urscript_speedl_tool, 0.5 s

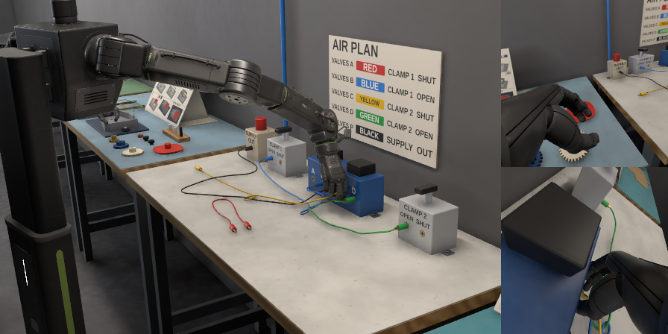R 209 638 1638, -1 97 26, 27 25 -93, 20, tips 12 22 104, 20 56 106, 5 55 106, -9 34 52, -18 33 47. L -523 537 2200, 43 81 -40, -83 17 -53, 24, tips 13 -21 104, 20 -58 105, 6 -58 105, -8 -34 55, -18 -33 50. Base. Camera 688, -1 32 95, 100 5 0

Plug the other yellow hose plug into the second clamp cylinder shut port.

speedl(in_tool([-0.066, -0.001, -0.071, 0.17, 0.16, -0.21]), a=5) # right
rq_move(196) # right
set_thumb([0.000, 0.000, 0.000]) # right
set_index([0.000, 0.000, 0.000]) # right
set_middle([0.000, 0.000, 0.000]) # right
set_ring([0.000, 0.000, 0.003]) # right
set_little([-0.001, 0.000, 0.005]) # right
speedl(in_tool([0.000, 0.000, 0.000, 0.00, 0.00, 0.00]), a=5) # left
rq_move(178) # left
set_thumb([0.000, 0.000, 0.000]) # left
set_index([0.000, 0.000, 0.000]) # left
set_middle([0.000, 0.000, 0.000]) # left
set_ring([0.000, 0.000, 0.000]) # left
set_little([0.000, 0.000, 0.000]) # left
set_base([0.000, 0.000, 0.000])
